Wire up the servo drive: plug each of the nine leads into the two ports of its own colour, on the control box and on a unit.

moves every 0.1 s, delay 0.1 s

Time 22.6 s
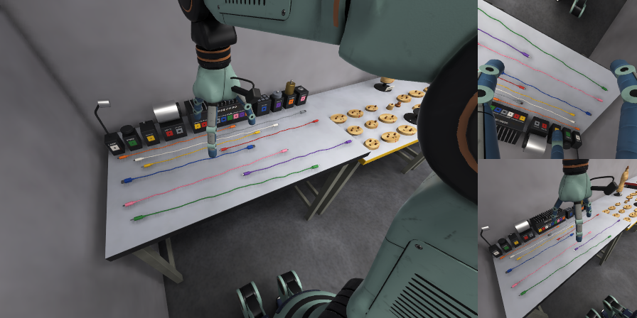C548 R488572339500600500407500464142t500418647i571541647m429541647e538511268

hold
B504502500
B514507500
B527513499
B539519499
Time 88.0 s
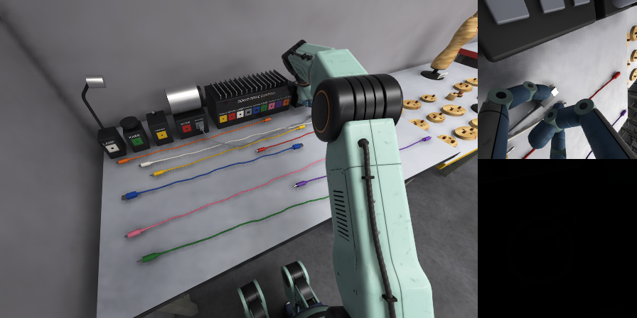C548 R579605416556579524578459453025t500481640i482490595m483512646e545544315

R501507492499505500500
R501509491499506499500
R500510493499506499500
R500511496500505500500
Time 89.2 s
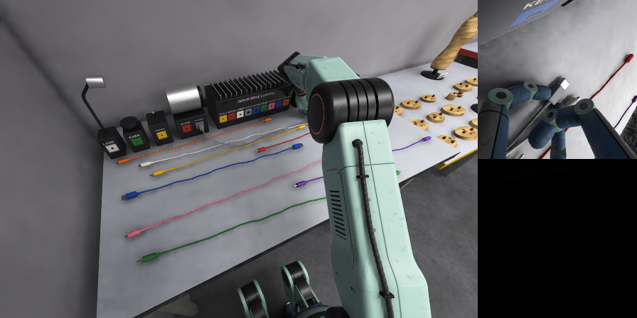C548 R580613412559579516571458444024t500482639i482490595m483512645e545546317

Rt500499502
R501501500
R502501501t500499503
hold
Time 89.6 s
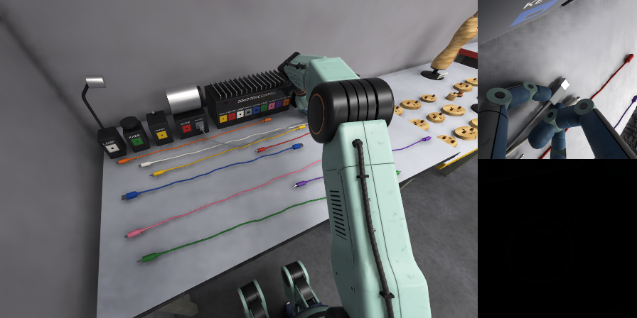C548 R580613412559579516571458444024t500482638i482490595m484512645e545546317

R501501501
Rt500501498
Rt500500497
hold
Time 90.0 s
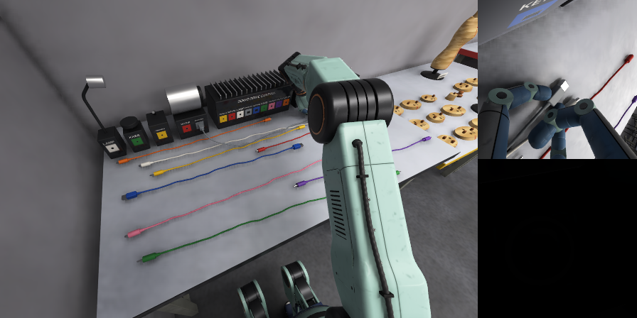C548 R585611409559579516572458445023t500482639i482490595m484512645e550545314

Rt500499500
Rt500499502
Rt500499503
Rt500507501m501497501
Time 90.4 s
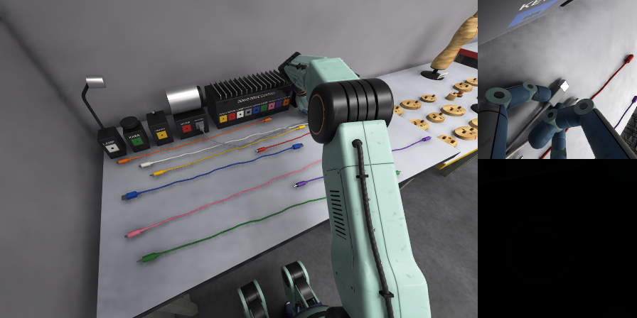C548 R581613412559579516571458444023t500482637i482490595m484512645e545546317

Rt500515498m507492501
Rt500515497
Rt500507498
Rt500506495
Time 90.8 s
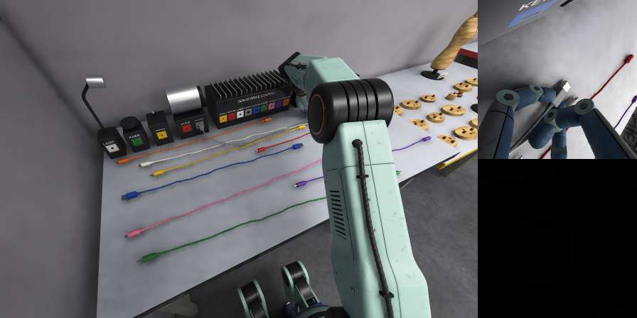C548 R585611409559579516572458445017t500489640i482490595m487512647e550545314

Rt500501496
Rt500498497
Rt500497498
Rt500499497
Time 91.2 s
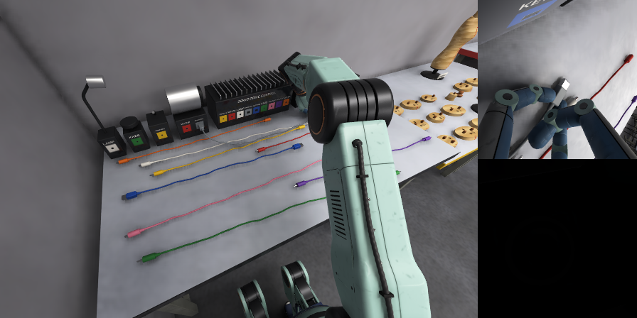C548 R585611409559579516572458445017t500487639i482490595m489512648e550545314

Rt500503495
Rt500508494
Rt500513492
Rt500517491
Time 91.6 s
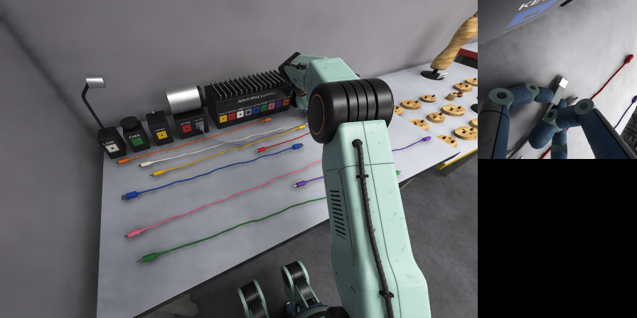C548 R581613412559579516571458444017t500486636i482490595m490510647e545546317

Rt500519490
Rt500516492
Rt500510496
Rt500499502
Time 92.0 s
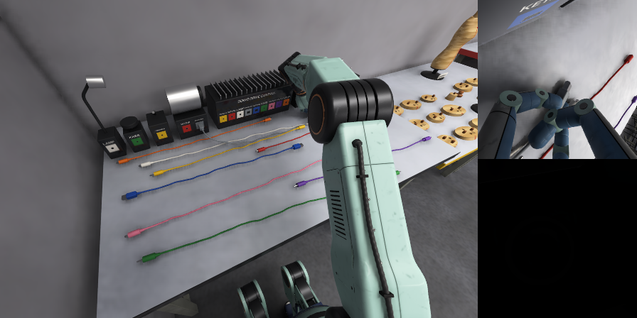C548 R581613412559579516571458444013t500500630i482490595m485518650e545546317

hold
hold
hold
hold
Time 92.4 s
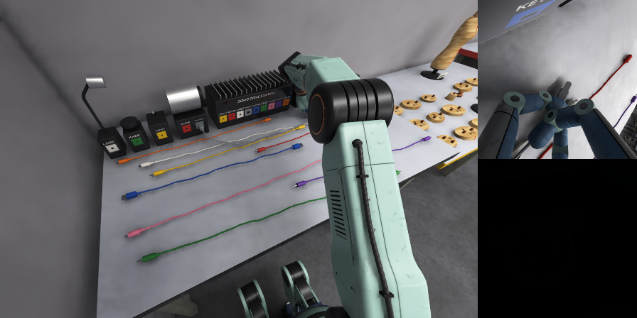C548 R581613412559579516571457444014t500502628i482490595m485516650e545546317

Rt500484511
Rt500476513
Rt500474512
Rt500480506
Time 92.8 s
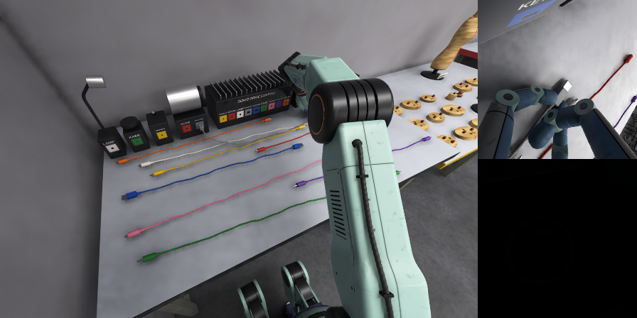C548 R585611409559579516572457445018t500486639i482490595m489511648e550545314

Rt500492502m502496499
Rt500504497m503496499
Rt500515493m504496500
Rt500522489m504495499
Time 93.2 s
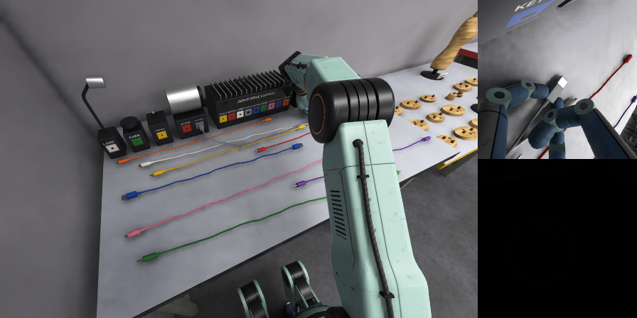C548 R581613412559579516572458444019t500479640i482490595m491505647e545546317

Rt500525486m503494499
Rt500524485
Rt500522485
Rt500515489
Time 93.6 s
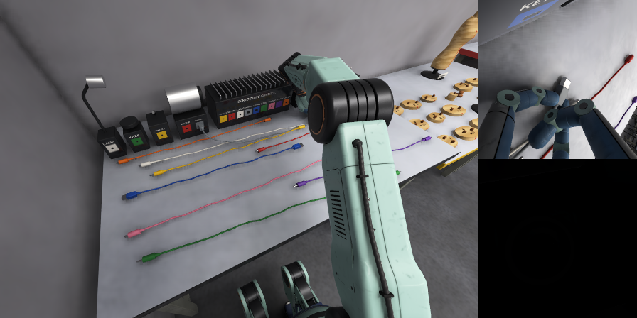C548 R581613412559579516571458444014t500495634i482490595m490517650e545546317

Rt500503496
Rt500486509
Rt500482513
Rt500484512
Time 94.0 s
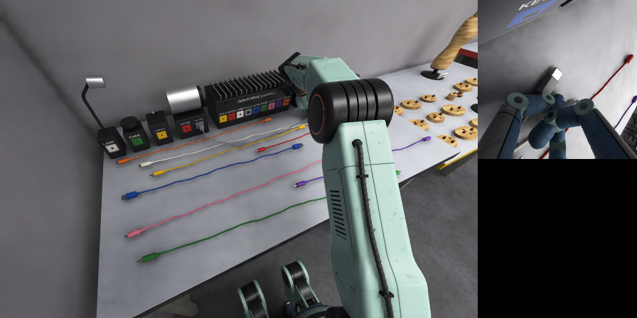C548 R581613412559579516571458444004t500504627i482490595m496502646e545546317

Rt500479512
Rt500474513
Rt500484510
Rt500488507
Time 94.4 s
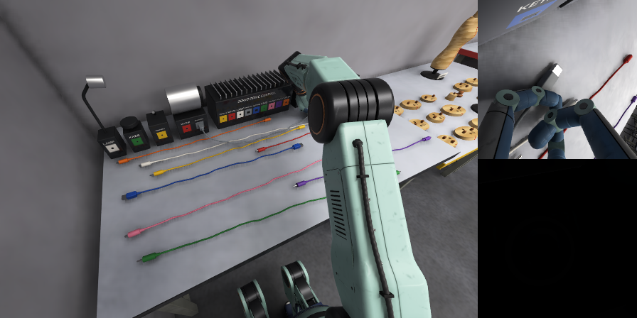C548 R585610409559579516572458445009t500490635i482490595m494501647e550544314

Rt500494504
Rt500497502
R501504501t500499500
R501501501t500501499
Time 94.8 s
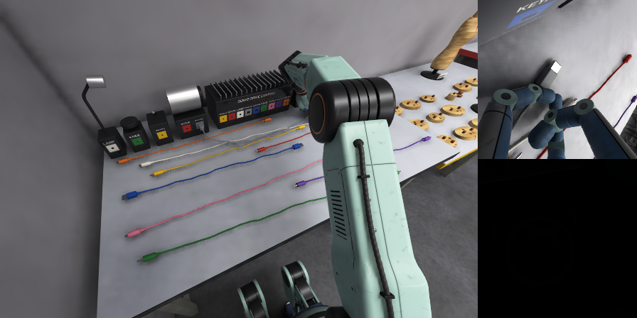C548 R585610410559579517572458445009t500488637i482490595m495500646e550544314

R501494500t500502498
R501486499500499500500t500503498
R501482498501495501500t500501501
R501482497503491503500t500499503
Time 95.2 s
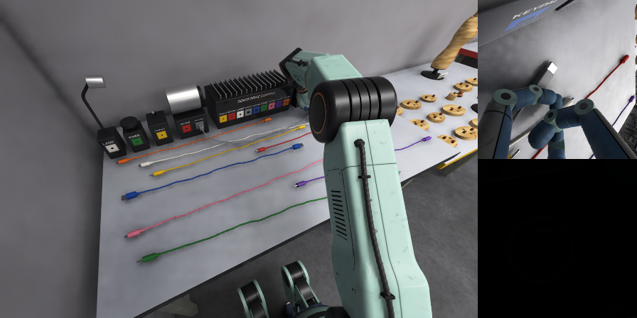C548 R581609412559579517572458445008t500490635i482490595m495501646e545545316

R502484498504489504500t500498504
R502486499504488504500
R502489500503488504500t500499502
R502491500503488505500
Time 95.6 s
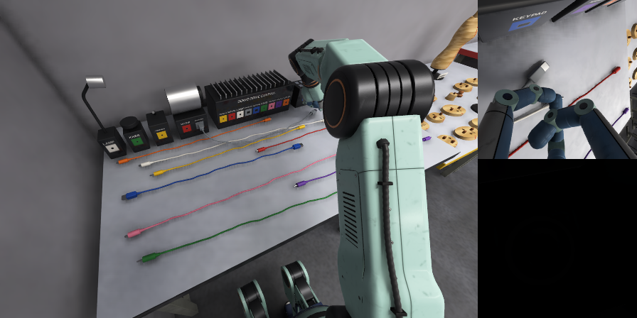C548 R581602411551581529582464455009t500488639i482490595m495500646e546535308

R502493500503490504500t500499501
R502496500503492503500
R501498500502494502500
R501499500501496502500t500500501
